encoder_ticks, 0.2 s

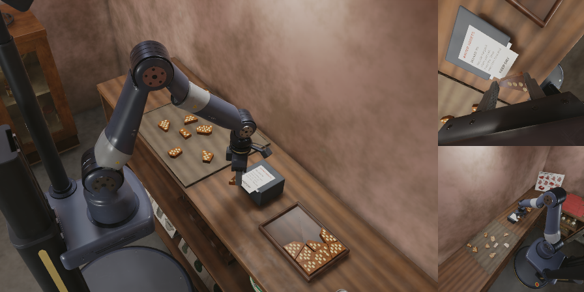R joints 14 34 96 0 50 22, 464 -102 128, -1 0 -100, -59 -81 0, 52. Torso joints 497. Base. Camera -34 -854 1130, 35 63 -69, 87 -49 0
2209,2435,3138,2046,2622,2302,52,497,0,0,2048

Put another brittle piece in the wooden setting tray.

2233,2454,3106,2045,2635,2176,48,497,0,0,2048
